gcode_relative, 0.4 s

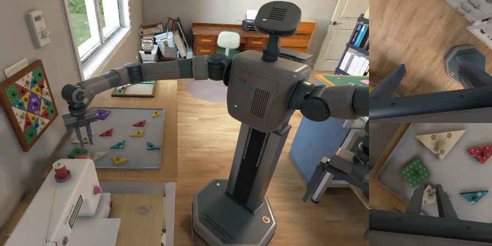R 684 -493 905, 0 1 -100, -98 18 0, 28. L 440 435 1118, 0 0 -100, 0 -100 0, 128. Base. Camera 954 390 1594, -60 -57 -56, -71 70 5

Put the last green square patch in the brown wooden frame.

T1 G91 G1 X32.3 Y-19.6 Z0.0
